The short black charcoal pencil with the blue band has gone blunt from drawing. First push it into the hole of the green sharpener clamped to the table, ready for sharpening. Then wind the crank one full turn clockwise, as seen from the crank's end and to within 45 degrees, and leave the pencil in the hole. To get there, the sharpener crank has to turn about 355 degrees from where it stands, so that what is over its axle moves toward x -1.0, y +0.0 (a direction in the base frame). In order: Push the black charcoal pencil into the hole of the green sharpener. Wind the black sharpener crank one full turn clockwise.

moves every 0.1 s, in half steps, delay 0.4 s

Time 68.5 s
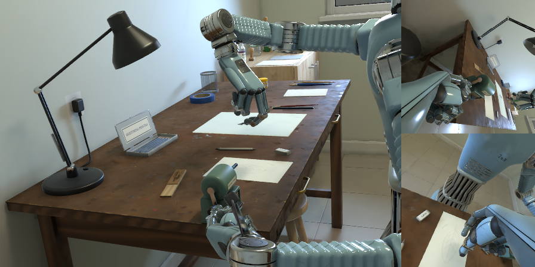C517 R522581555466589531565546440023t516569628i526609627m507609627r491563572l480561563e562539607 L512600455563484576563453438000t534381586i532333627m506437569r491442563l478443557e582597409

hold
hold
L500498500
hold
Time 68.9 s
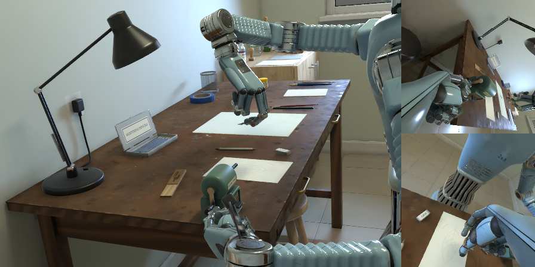C517 R522581555466589531565546440023t516569628i526609627m507609627r491563572l480561563e562539607 L512601455563484576563453438000t534381586i532333627m506437569r491442563l478443557e581598409

hold
Rt500489500i500512500m500512500 L502498493
Rt500477500i500524500m500524500 L502494487
Rt500467498i500529499m500532500 L502492482
Rt500470500i500530500m500533500 L502492476
Rt501480500i500520500m500523499 L497494470i500501500
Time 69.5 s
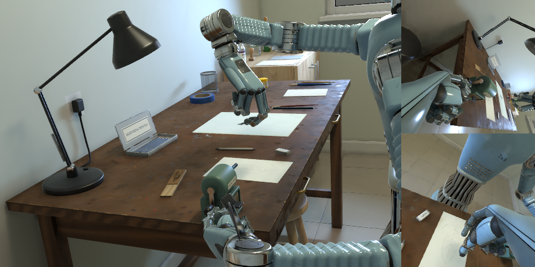C517 R522581555466589531565546440023t516569628i526609627m507609627r491563572l480561563e562539607 L511601455563484576563453438000t534381586i532333627m506437569r491442563l478443557e580598409

Rt500486498i500513499 L492496466
Ri500506499 L488498464
L488496467
L491494473e483480488
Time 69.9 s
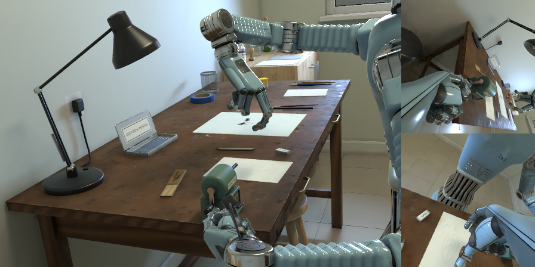C517 R522581555466589531565546440089t516537628i526642628m507644628r491563572l480561563e562539607 L512600451563484576563453438000t534381586i532333627m506437569r491442563l478443557e580596408

L494492476e491474484
L495486477e491472481
L494480476
L495474477
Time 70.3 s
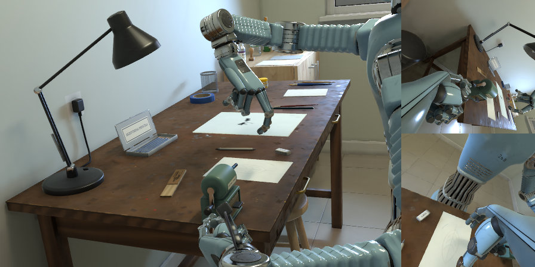C517 R522581555466589531565546440108t516523626i526655627m507655627r491563572l480561563e562539607 L509599444563484576563453438000t534381586i532334627m506437569r491442563l478443557e576593406

L496468482
L499464482
L499462482
L498460483
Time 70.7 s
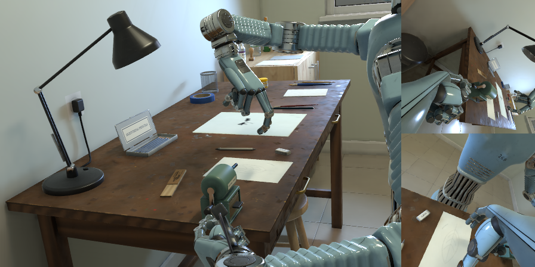C517 R522581555466589531565546440108t516524626i526655627m507655627r491563572l480561563e562539607 L508596438563484576563453438000t534381586i532334627m506437569r491442563l478443557e574588403

L496456487
L499452490
L503450492
L503452494
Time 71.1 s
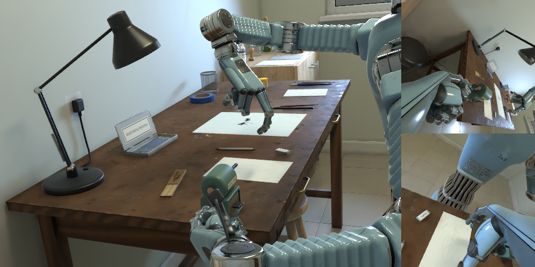C517 R522581555466589531565546440108t516524626i526655627m507655627r491563572l480561563e562539607 L507589434563484576563453439000t534381586i532334627m506437569r491442563l478443557e572584401

L502458496
L503468497
L504476499
L503486500
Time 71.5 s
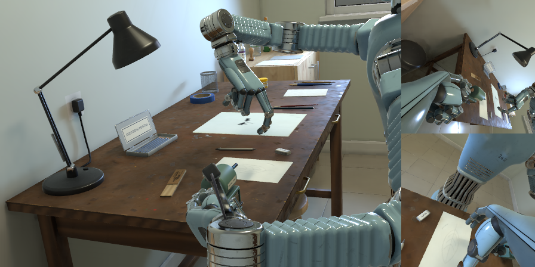C517 R522581555466589531565546440108t516524626i526655627m507655627r491563572l480561563e562539607 L507579431563484576563453439000t534381586i532334627m506437569r491442563l478443557e571579398

hold
hold
hold
Lt500506509i499501500m500500505r500500501
